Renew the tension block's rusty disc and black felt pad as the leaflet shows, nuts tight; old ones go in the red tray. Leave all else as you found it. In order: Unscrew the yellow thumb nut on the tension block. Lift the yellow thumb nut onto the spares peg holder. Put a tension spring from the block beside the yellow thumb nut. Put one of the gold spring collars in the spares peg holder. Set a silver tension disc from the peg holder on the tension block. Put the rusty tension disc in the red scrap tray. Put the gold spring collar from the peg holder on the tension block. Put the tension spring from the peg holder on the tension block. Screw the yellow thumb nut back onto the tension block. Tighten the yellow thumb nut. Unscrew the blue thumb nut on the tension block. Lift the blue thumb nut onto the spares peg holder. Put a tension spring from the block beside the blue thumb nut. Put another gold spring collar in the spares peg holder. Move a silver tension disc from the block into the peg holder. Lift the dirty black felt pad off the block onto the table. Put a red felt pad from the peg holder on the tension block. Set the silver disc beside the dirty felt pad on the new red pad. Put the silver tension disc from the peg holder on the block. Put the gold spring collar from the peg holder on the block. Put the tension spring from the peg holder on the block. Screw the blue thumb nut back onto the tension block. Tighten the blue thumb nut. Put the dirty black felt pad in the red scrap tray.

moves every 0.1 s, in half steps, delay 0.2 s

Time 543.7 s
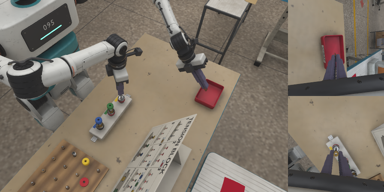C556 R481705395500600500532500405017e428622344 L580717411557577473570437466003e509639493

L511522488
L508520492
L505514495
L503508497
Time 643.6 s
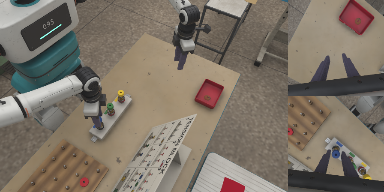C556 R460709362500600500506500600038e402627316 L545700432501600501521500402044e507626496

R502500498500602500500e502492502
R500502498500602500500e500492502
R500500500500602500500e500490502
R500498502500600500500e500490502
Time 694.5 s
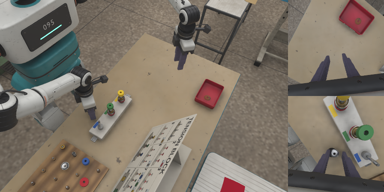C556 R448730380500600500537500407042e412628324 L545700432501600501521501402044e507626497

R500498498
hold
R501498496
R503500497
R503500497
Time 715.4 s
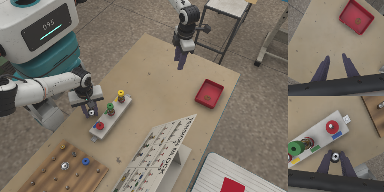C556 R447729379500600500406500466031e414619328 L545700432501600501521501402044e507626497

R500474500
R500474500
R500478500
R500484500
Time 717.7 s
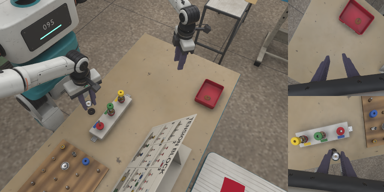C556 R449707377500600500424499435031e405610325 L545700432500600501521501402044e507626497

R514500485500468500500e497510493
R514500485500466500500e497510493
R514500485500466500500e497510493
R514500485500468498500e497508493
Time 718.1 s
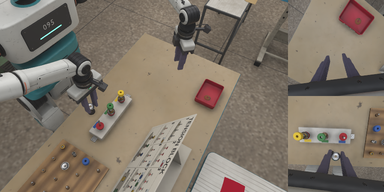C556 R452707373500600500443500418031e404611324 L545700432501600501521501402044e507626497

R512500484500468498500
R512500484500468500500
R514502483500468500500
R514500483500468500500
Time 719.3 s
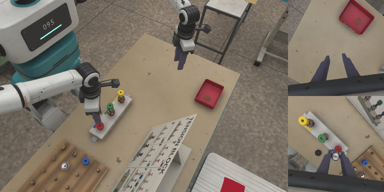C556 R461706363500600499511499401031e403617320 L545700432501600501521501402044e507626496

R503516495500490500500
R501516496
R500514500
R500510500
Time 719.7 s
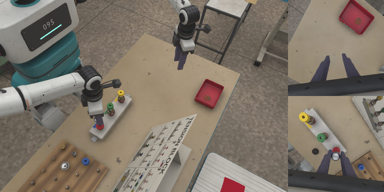C556 R462708361500600500523500403031e404619320 L545700432501600501521501402044e507626496

R500506500
hold
hold
R500500500
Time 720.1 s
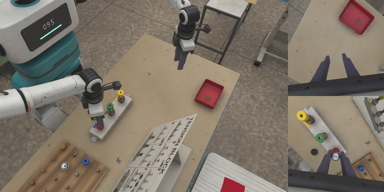C556 R462711361500600500523500403031e404621320 L545700432501600501521501402044e507626496

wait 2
R502502500
hold
R500504500
R498504500
R498506500
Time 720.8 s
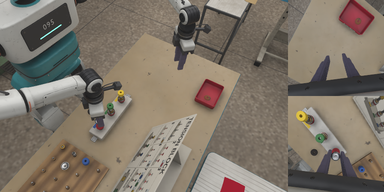C556 R462711361500600500523500403031e404621320 L545700432500600501521501402044e507626496

R500506500
R500506500
R500506500
R500506500
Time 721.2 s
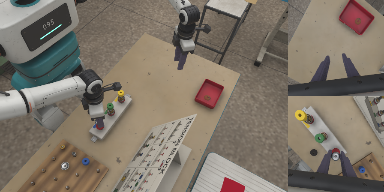C556 R462712361500600500523500403031e404621319 L545700432501600501521501402044e507626496

R500504500
R500502500
hold
hold
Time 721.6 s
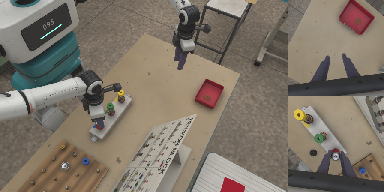C556 R462713361500600500523500403031e405622320 L545700432501600501521501402044e507626496

R500502500
R500504500
R500508500
R500510500
R498514500
R498514500
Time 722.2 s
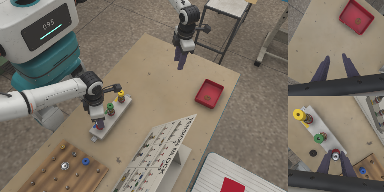C556 R462714361500600500523500403031e405622319 L545700432501600501521501402044e507626496

R500514500
R500514500e505500503
R500512500
R500510500
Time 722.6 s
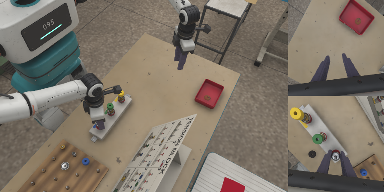C556 R462717361500600500523500403031e406624319 L545700432501600501521501402044e507626496

hold
R498504500
hold
hold
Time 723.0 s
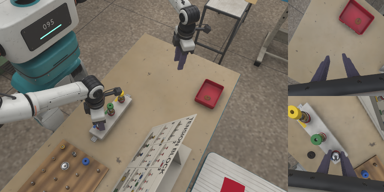C556 R462720361500600500523500403031e406624320 L545700432501600501521501402044e507626496

hold
R500500500500500500514
R500500500500500500509
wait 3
R500500500
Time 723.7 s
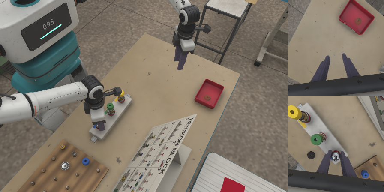C556 R462720361500600500523500403039e406624320 L545700432500600501521501402044e507626496

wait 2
R500494500
R500484500
R500472500
R498462500
R497450495
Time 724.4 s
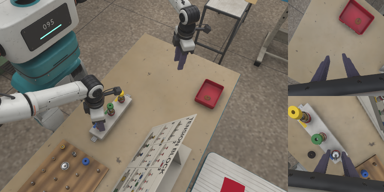C556 R462718361500600500523500403040e406624320 L545700432500600501521501402044e507626496

R492446488
R474460468
R456482449500500500504
R448496439
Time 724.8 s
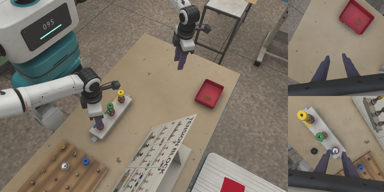C556 R461708360500600500523500403040e402619319 L545700432500600501521501402044e507626496

R447504435e429502470
R451510434500500502500
R453516434
R455524437
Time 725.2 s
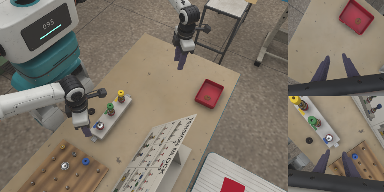C556 R450706347501600500523500403044e387619312 L545700432500600501521500402044e507626496

R456528439
R460526442500500502503
R463524445
R466524450
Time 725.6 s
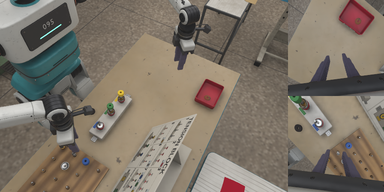C556 R440711333500600500524500403044e372623307 L545700432500600501521500402044e507626497

R469526454
R477532464500500500495e476510499
R487536477
R496534489
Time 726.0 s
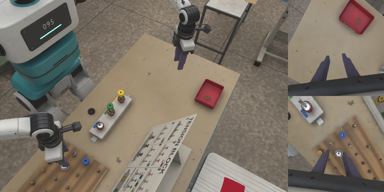C556 R432716322500600500524500403047e362628306 L545700432500600501521500402044e507626497

R498532498
R498528500
R498522500
R500514498
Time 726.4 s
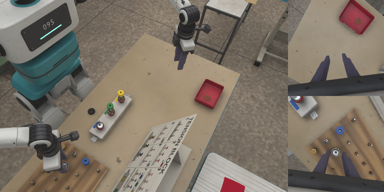C556 R431724319500600500524500403042e361630306 L545700432500600501521501402044e507626497

R500510500
hold
hold
hold
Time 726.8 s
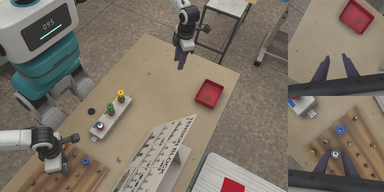C556 R430727319500600500524500403042e362631306 L545700432501600501521501402044e507626496

hold
hold
R500500500500500500482
hold
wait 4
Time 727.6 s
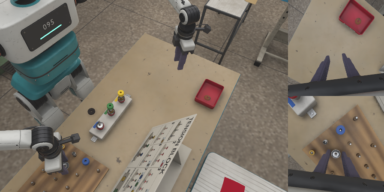C556 R430728319500600500524500403031e362631306 L545700432501600501521501402044e507626496

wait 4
R500494500
R502488500
R500480500
R500472500
R502462502
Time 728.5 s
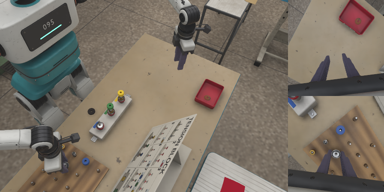C556 R430726319500600500523500403031e362631306 L545700432501600501521501402044e507626496

R507456508
R516458522
R526462539
R536472551e548474506
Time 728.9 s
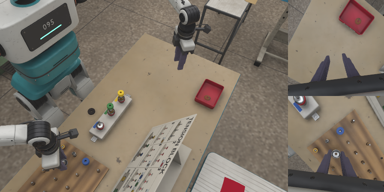C556 R431718320500600500524500403031e360629306 L545700432501600501521501402044e507626496

R540480558e558474509
R542482558e559480511
R542482558
R540482558
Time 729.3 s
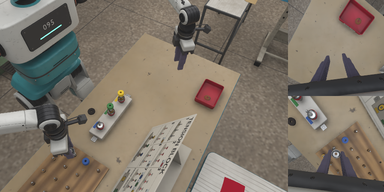C556 R438712330500600500524500403031e370623307 L545700432501600501521501402044e507626496

R539484558
R537488553
R536492549
R531494544
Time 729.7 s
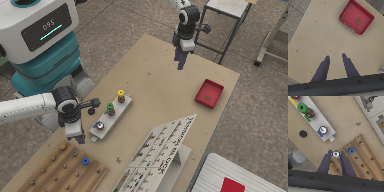C556 R448708343499600500524500403031e383620310 L545700432501600501521501402044e507626496

R530496541e540488521
R524498538
R521498533
R518500529
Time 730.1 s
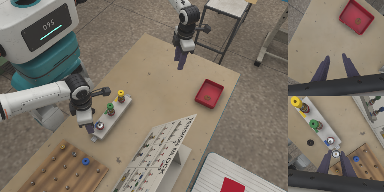C556 R455707353499600500524500403031e394618315 L545700432501600501521501402044e507626496

R515504524
R511508517
R508512510
R503512505
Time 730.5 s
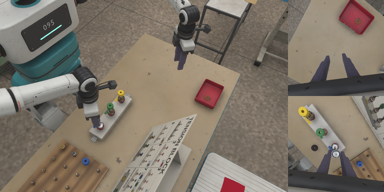C556 R459707359500600500524500403031e400618318 L545700432501600501521501402044e507626496

R500508500
R500504498
hold
hold
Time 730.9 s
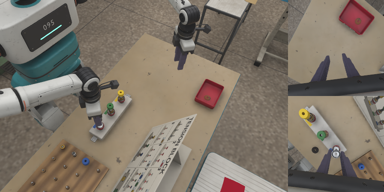C556 R460709361500600500524500403031e402619319 L545700432501600501521501402044e507626496

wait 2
R500502500
R500504500
R500506500
R500506500
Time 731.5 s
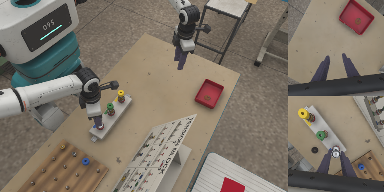C556 R460709361500600500524500403031e402619319 L545700432501600501521501402044e507626497

R500506500
R502508500
R500508500
R500506500
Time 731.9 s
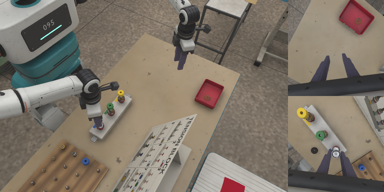C556 R460711360500600500524500403031e402620319 L545700432501600501521501402044e507626497

hold
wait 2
R500502500
R500504500
R500508500
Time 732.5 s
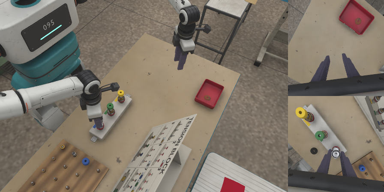C556 R460712360500600500524500403031e403621319 L545700432501600501521501402044e507626497

R500512502
R500514502
R500516500
R500516500
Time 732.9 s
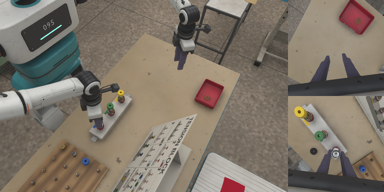C556 R460714361500600500524500403031e403621319 L545700432501600501521501402044e507626497

R500516498
R500514498
R500512500
R500508500
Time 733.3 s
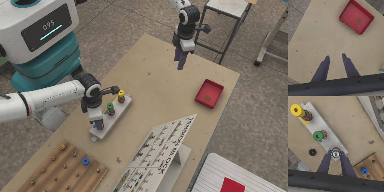C556 R460717361500600500524500403031e404623319 L545700432501600501521501402044e507626496

hold
hold
hold
hold
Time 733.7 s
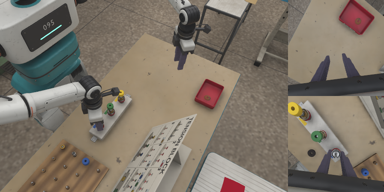C556 R460719360500600500524500403031e404624319 L545700432501600501521501402044e507626497

hold
hold
R500500500500500500515
R500500500500500500509
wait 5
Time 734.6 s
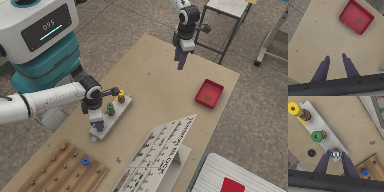C556 R460719360500600500524500403040e404624319 L545700432501600501521501402044e507626497

hold
R500494500
R500486500
R500474500
R500464500
R497452497
R490448492500500500503
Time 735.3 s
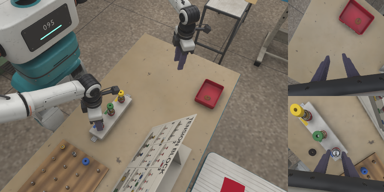C556 R460716360500600500524500403040e404623319 L545700432500600501521501402044e507626497

R468464479
R444484465500500500495e441484473
R431502458e429494470
R431510458500500500490
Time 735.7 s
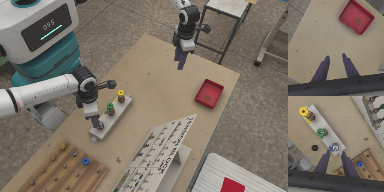C556 R457706358500600500524500403040e398618317 L545700432500600501521500402044e507626497

R433520459
R435526459
R441528462
R449528464
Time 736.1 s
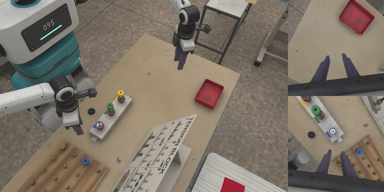C556 R442708349501600500524500403033e381619310 L545700432500600501521501402044e507626497

R455526470
R460526475500500502503e460512495
R467530481
R477532485
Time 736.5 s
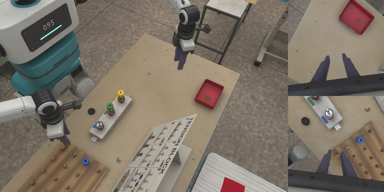C556 R430714342501600500524500403033e367624307 L545700432500600501521500402044e507626497

R486534491500500500497
R495530495
R498524498e503522497
R500520500e503522497
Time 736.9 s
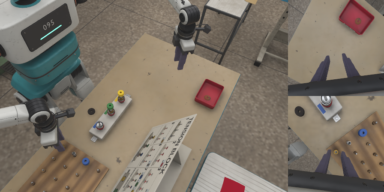C556 R425721338500600500524500403036e362628306 L545700432500600501521501402044e507626497

R500516500e504514499
R500510502e504508501
hold
R500500500
